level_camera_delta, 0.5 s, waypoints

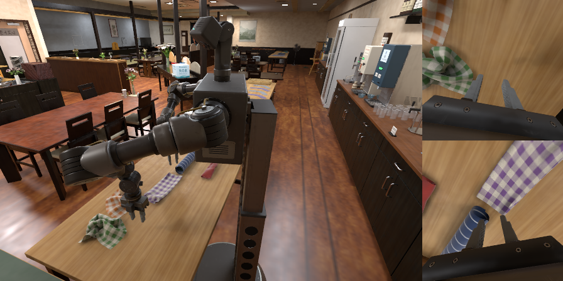R -240 740 1149, 0 100 0, -87 0 -49, 34. L -331 753 700, 0 100 0, 96 0 -27, 42. Base. Camera 841, 0 45 89, 100 0 0

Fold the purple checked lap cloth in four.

R504509488500438500497 L500500500 B500500500
